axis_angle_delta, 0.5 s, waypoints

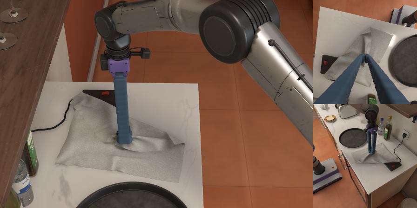R 658 -648 969, 0 0 -100, -10 100 0, 1. Camera 508 482 2085, 3 -75 -66, -100 -3 -1

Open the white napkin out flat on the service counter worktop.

position: 0.5 -7.2 2.8; rotation: 0.01 -0.05 -1.00 22.9; gripper: 0.0
